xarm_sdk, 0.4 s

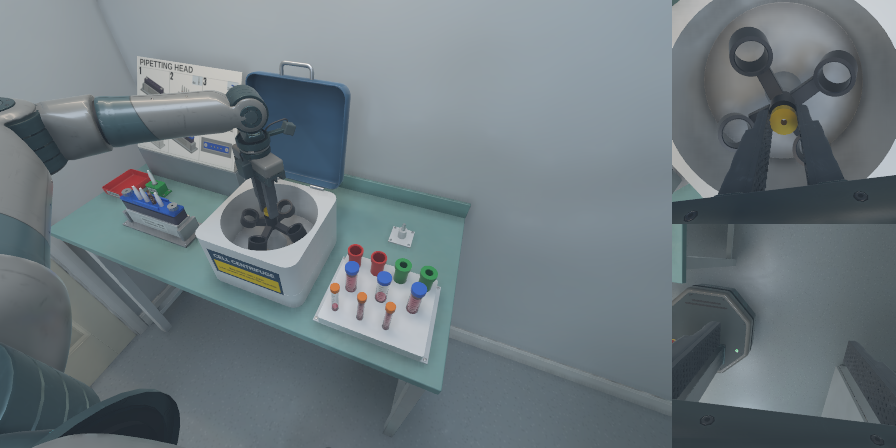R 417 -436 480, 0 0 -100, 0 -100 0, 128. L 582 381 189, 0 0 -100, -41 -91 0, 26. Base. Head 21 45. Camera 130 28 692, 66 25 -71, 35 -94 0
right.set_servo_cartesian([417.0, -435.9, 480.5, -179.9, 0.1, 0.0])
right.set_gripper_position(850)
left.set_servo_cartesian([582.4, 380.7, 189.5, 179.8, 0.0, -24.4])
left.set_gripper_position(173)
base.move(0.0, 0.0, 0.0)
head.move(20.7, 45.2)

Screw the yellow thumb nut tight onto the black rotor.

right.set_servo_cartesian([417.0, -435.7, 480.4, -180.0, 0.1, 0.0])
left.set_servo_cartesian([582.5, 380.3, 188.5, 179.7, 0.0, -84.7])
left.set_gripper_position(139)
